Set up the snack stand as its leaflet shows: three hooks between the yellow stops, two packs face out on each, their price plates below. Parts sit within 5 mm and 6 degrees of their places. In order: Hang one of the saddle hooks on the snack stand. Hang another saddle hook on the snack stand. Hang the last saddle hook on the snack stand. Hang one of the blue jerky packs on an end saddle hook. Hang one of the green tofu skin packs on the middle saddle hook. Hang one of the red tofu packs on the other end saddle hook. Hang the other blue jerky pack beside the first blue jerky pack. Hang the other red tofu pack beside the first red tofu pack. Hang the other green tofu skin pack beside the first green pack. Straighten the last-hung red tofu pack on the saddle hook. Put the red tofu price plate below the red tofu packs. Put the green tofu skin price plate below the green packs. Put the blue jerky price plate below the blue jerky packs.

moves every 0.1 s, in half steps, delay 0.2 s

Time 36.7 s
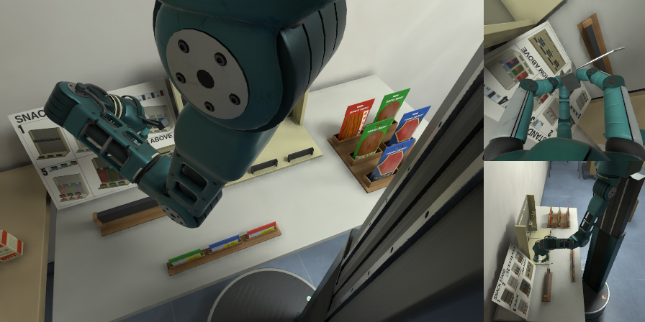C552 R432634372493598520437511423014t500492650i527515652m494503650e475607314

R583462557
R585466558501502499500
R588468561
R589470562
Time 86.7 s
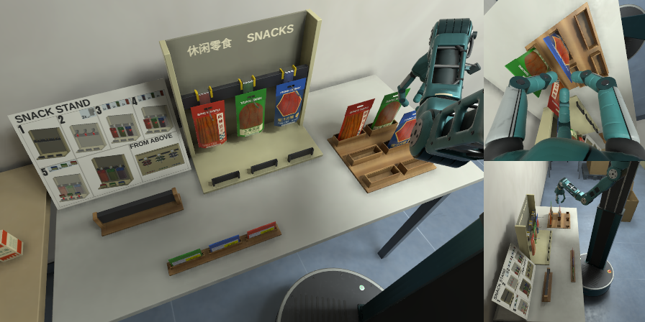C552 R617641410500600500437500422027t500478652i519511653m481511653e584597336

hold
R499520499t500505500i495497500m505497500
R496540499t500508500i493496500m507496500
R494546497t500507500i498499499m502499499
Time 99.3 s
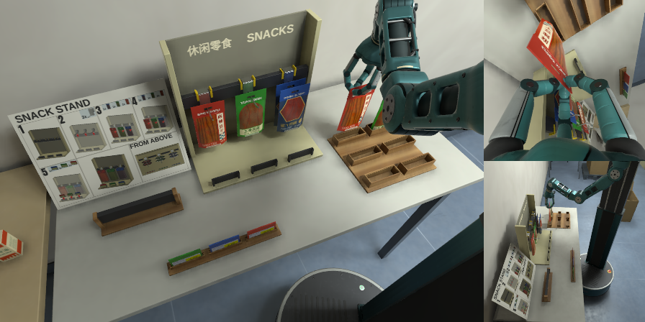C552 R572635418476597491440478423000t500494649i508505650m495503649e571591346

R399494459501500501500
R399494459
R400496461501500501500m527484475
R405496462501500501500
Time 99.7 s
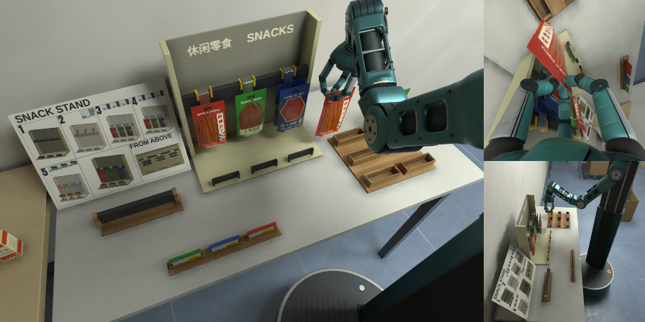C552 R551634410475597492440478423000t500494649i508505649m495503649e562596339

R405496462501500501500
R403494461501500501500
R403494461501502501500
R402494462501502501500
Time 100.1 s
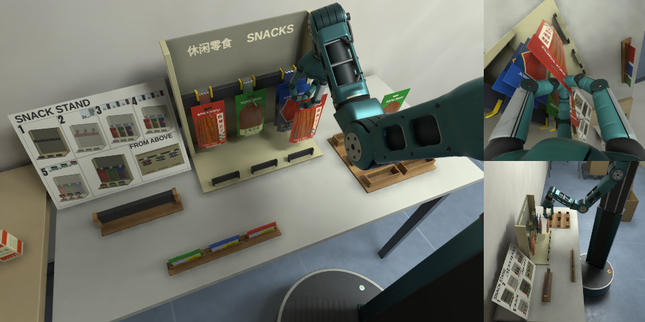C552 R530633402475597494440479423000t500494649i508505649m495503649e553598334

R401496464503500503500
R402498462
R403498461501500501500
R402498462501500501500
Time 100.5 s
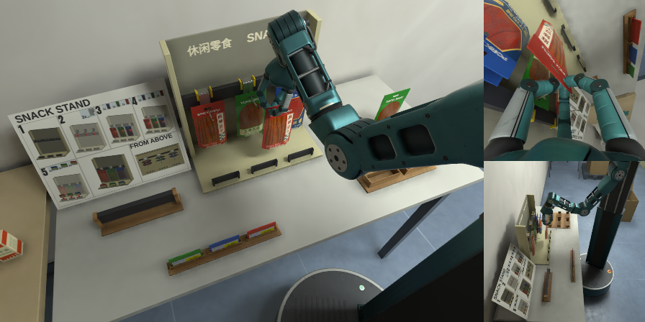C552 R508632394474596496439480423000t500494649i508505649m495503649e544598330

R401500464501500501500
R401500464501500501500
R399498468503502503500
R404498475
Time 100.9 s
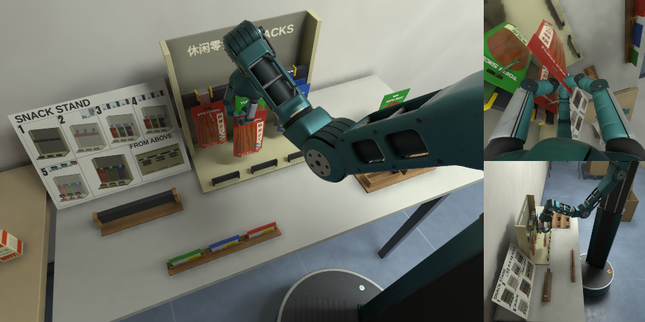C552 R486632387473596498439481423000t500494649i508505649m495503649e533595328

R423500487
R448500498
R476500503
hold
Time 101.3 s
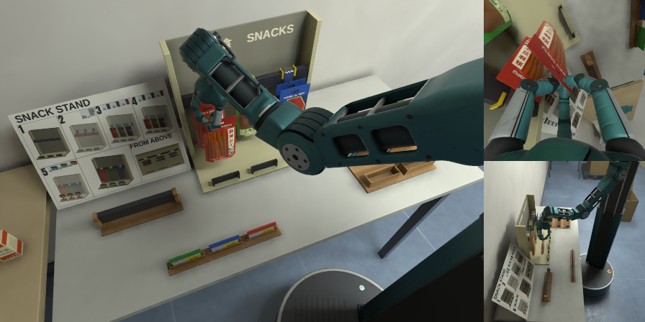C552 R469633384473596499439481423000t500494649i508505649m495503649e523588329

hold
hold
hold
hold
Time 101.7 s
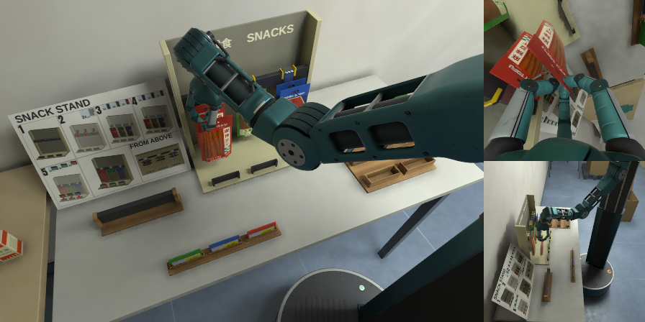C552 R469633384472596499439481423000t500494649i508505649m495503649e523588329

R493500510
R489502517503500500500
R490502520
R491504519
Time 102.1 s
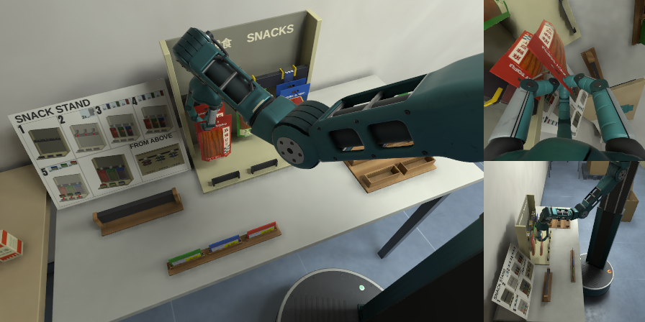C552 R467633386472596499439482423000t500494649i508505649m495503649e522586330

R491504522499500499500
R490506523494500497500
R490502526494500497500
R490498526494500497500
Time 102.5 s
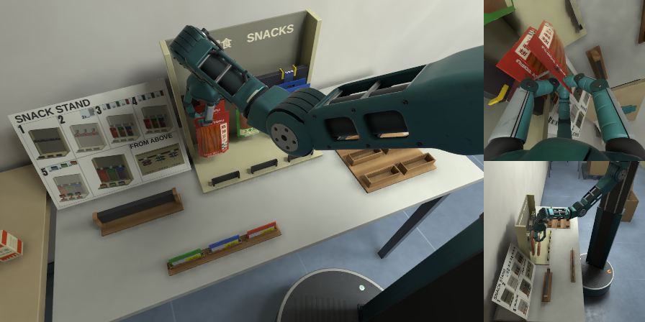C552 R465634390473596498439481423000t500494649i508505649m495503649e519581334

R492498520
R496496513
R499498504
hold
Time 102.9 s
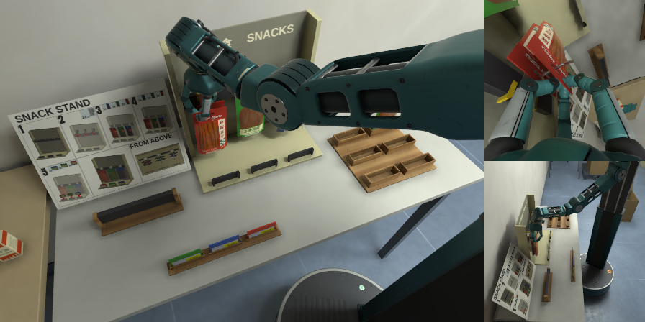C552 R464634395474597495439479424000t500494649i508505649m495503649e516574339

hold
Rt500519487i473484477m525485478
R500500500t500515490i476486482m521488483
Rt500513492i479488485m519489486
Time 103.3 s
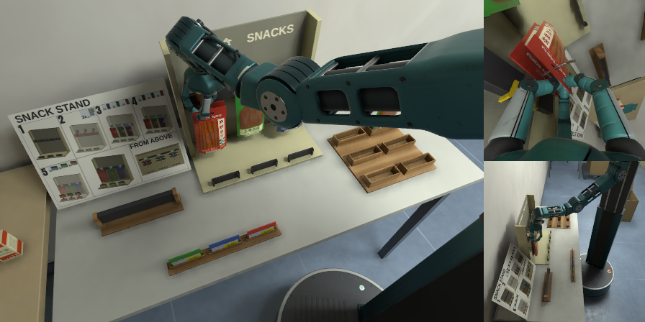C552 R464634395474596495439480424000t500494649i508505649m495503649e516573339

R500500500t500511494i481489487m517490488
Rt500510494i483490488m515491489
R500496500t500509495i484491490m514492491
R500484500t500508496i486492491m512493492
R501470501t500507496i487492492m511494493
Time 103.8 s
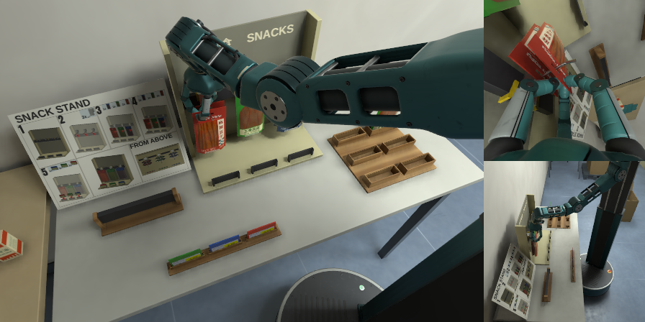C552 R464634395474597495438480424000t500493649i508505650m495503649e516573339

R503460500t500506496i488493492m510494493
R506456500t500505497i489494494m508495495
R521466503t500504498i491495495m507496496
R543478512
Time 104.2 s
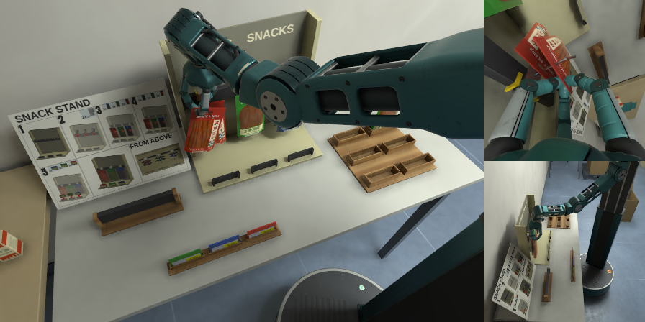C552 R464628395474596495438480424000t500492649i508505650m495503649e516574339

R570486518500500497500
R593494523501500496500t500504498i492495495m506496496
R602500525503500494500t500500499i496498497m502499498
R604502525501498493500t500492501i507504501m493504501
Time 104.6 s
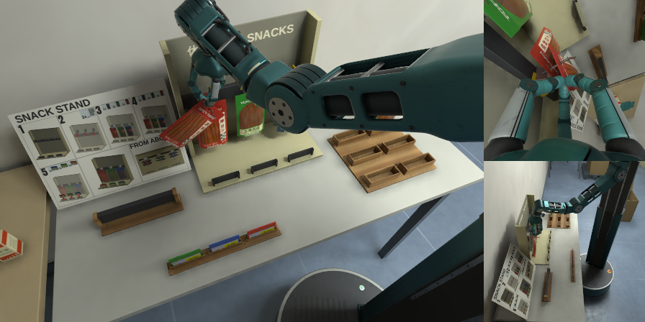C552 R475624398475597496438481424000t500492650i508505650m494504650e524580340

R604506525t500487502i513507503m487507503
R603510526500500494500t500488503m488507503
R600510527501500493500
R600508529502500491500i504502501
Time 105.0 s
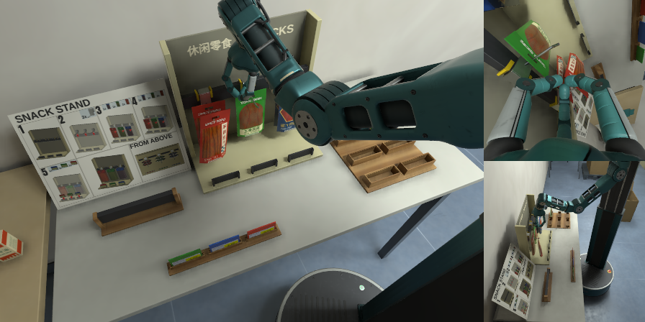C552 R498624403479598496438484423016t500483651i513508651m487508651e535588340

R602508528504500493500
R602510528503500494500
R600512527501500493500
R600512527501500493500
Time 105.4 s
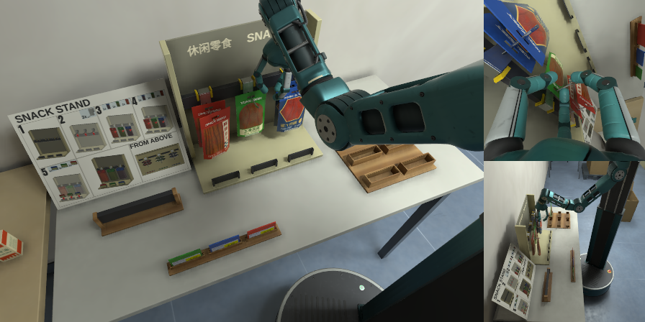C552 R520626409484599498437488423027t500478653i519511652m481511652e546592341

R602512525501500493500
R603510524501500493500
R603510526503500494500
R603512529503500494500
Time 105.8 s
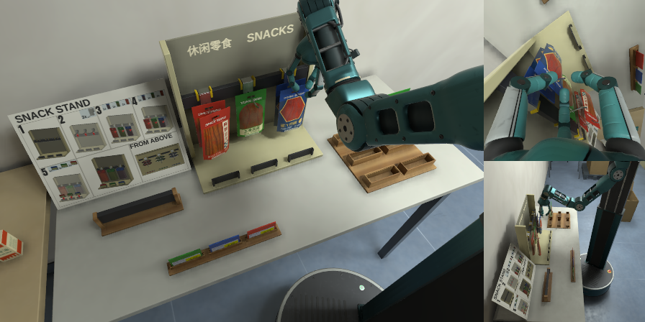C552 R543629414489599498437491423027t500478653i519511652m481511652e555593342

R603514529501500493500
R602516528503500494500
R600518529503500494500
R600518529503500494500
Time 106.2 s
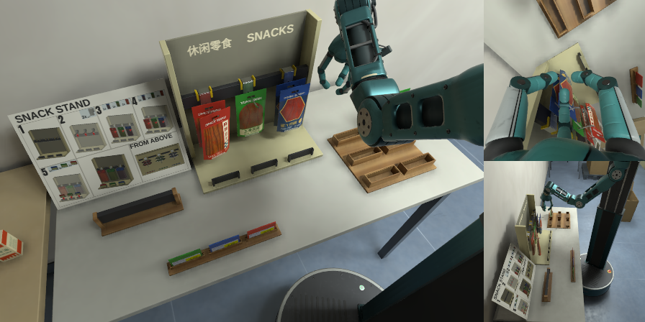C552 R566632420493600499437495423027t500478653i519511652m481511652e565592344

R600516529503500494500
R600518529503500494500
R599520525503500494500
R593522523501500496500
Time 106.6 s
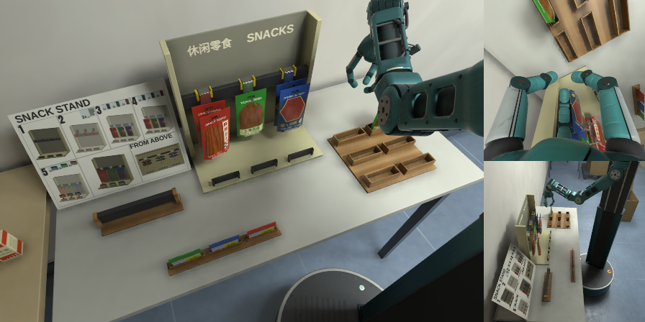C552 R588636426496600500437498423027t500478653i519511652m481511652e574589349

R572522517
R549520509
R523512505503500497500
hold
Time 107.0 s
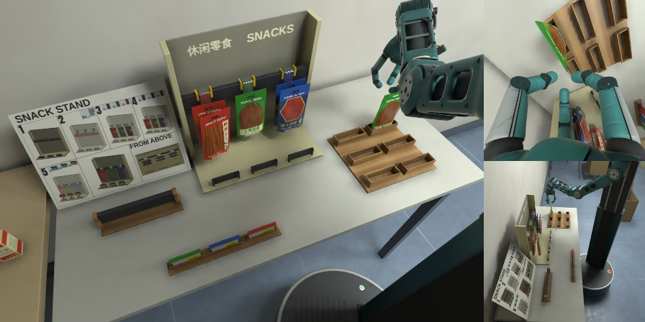C552 R606641430498600500437499422027t500478653i519511652m481511652e582583352

hold
hold
hold
hold
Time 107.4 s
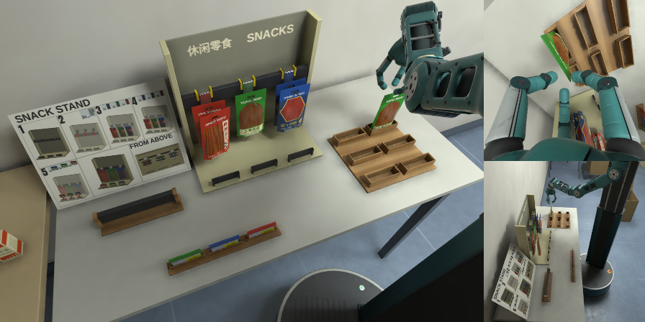C552 R607642431500600501437500422027t500478653i519511652m481511652e582584352

R504518501500498500500t500506500i496498500m504498500
R506536503499498499500t500508500i494496500m507496500
R504542504t500506500i493496500m507496500
R500538503500500500500t500508496i490494495m510494495
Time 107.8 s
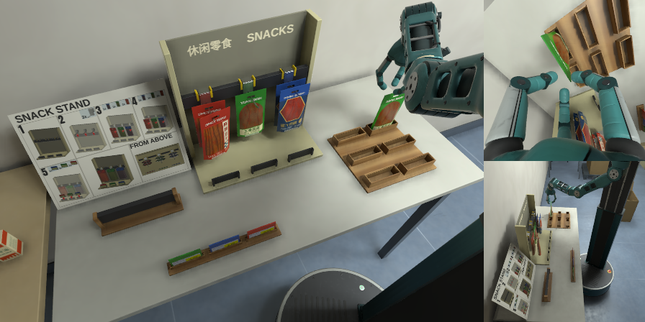C552 R608644431500600501437500422023t500481653i518510652m483510652e582583353

R500524500t500503500i499499500m502499500
R503510500t500502500i498499500m501499500
Rt500509496i488493494m512493494
Rt500521487i474485481m527485480
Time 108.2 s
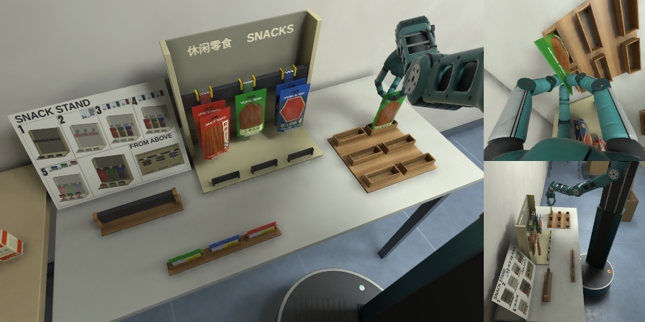C552 R608651432500600500438500422007t500488651i511506651m490506651e583581354

Rt500525483i469482473m531482473
Ri469482472
Rm528484474
hold
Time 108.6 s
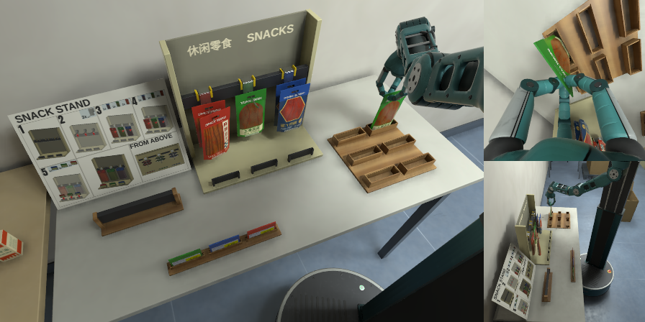C552 R609651431500600500437500422000t500493649i508505650m495503649e583581354

hold
R499498499
R500496500
R500486500
R500470500
R501458499
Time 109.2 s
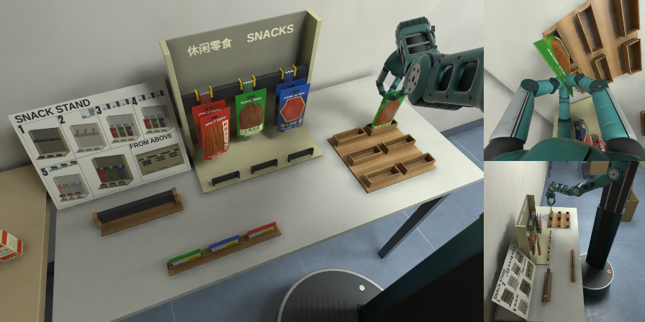C552 R609650432500600500437500422000t500494649i508505650m495503649e583581354

R500448500
R500448500
R497452500
R497466500
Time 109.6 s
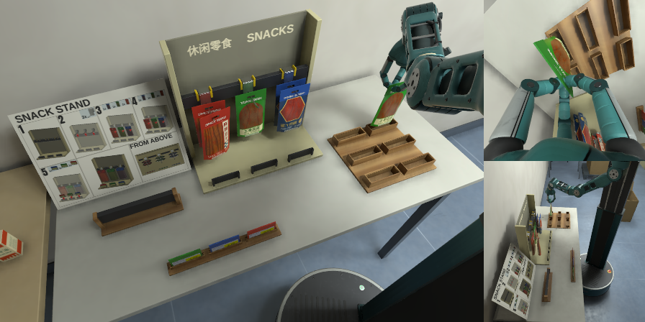C552 R609640432500600500437500422000t500494649i508505650m495503649e583582353

R499484501
hold
hold
hold
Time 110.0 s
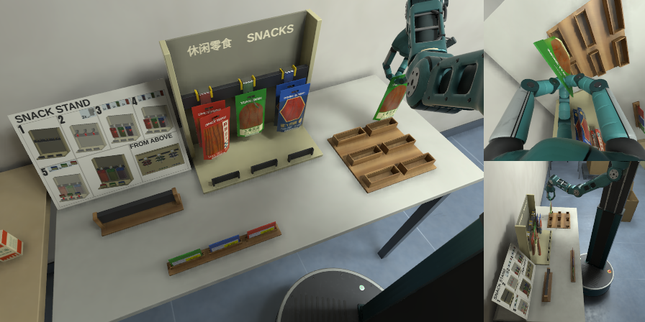C552 R608635432500600500437500422000t500494649i508505650m495503649e583582354

R477496490
R452494478
R428496467t500522485
R412494463501500501500
